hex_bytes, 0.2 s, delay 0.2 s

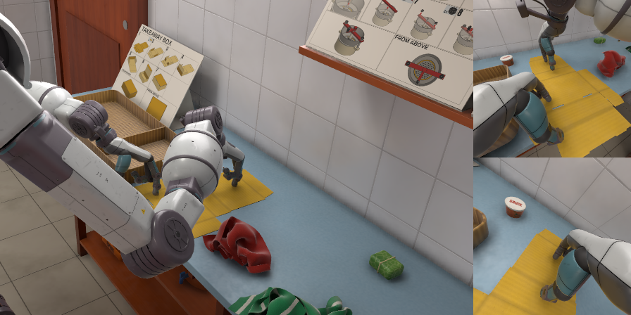R 28 866 1330, -8 99 -7, 81 11 57, 49, tips 22 10 153, 21 105 154, 8 54 93. L -208 867 1258, 17 88 -44, -87 -7 -48, 50, tips 22 -10 153, 22 -106 155, 8 -54 93. Base. Camera 893, 4 50 86, 100 -8 0

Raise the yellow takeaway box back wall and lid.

80A7FA8068008008009488008008007FC80F7FE8008008007F87FE806800800800956800800800800800800800800800800800800
